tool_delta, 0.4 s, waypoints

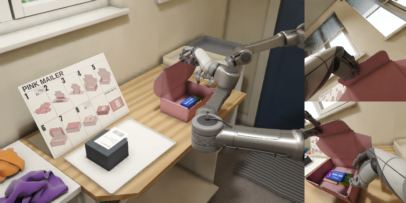R 255 696 1320, -49 66 -57, -80 -9 59, 39, tips 14 23 134, 25 79 135, 7 79 135, -10 44 72. L 139 542 1246, -71 42 57, 33 91 -26, 0, tips 18 -45 133, 27 -57 135, 8 -58 134, -11 -46 60. Base. Camera 1591, 0 52 85, 100 0 0

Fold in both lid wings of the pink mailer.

R497500503500500500506t499494501r500500500 L501518512516500500500t503469484i493522489m497517491r500500500 B500500500
